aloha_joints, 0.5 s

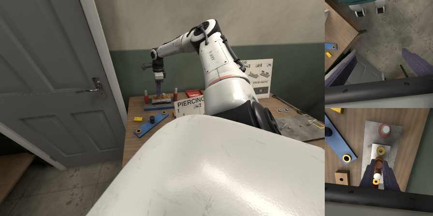R joints -46 119 9 62 129 -68 122, 432 -630 98, 0 0 -100, 58 -81 0, 21. L joints 144 15 -96 68 138 -115 62, 366 72 491, 0 0 -100, 0 100 0, 128. Torso joints 388. Base. Head -62 40. Camera 110 -75 516, 35 -67 -65, -88 -47 0
[2.517, 0.256, -1.673, 1.192, 2.413, -2.010, 1.085, 1.00, -0.796, 2.081, 0.164, 1.073, 2.259, -1.193, 2.135, 0.16, 0.388, 0.000, 0.000, 0.000, -1.085, 0.707]

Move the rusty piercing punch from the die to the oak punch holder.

[2.518, 0.254, -1.673, 1.185, 2.413, -2.013, 1.083, 1.00, -0.715, 2.107, 0.122, 1.068, 2.276, -1.251, 2.128, 0.00, 0.386, 0.000, 0.000, 0.000, -1.083, 0.706]
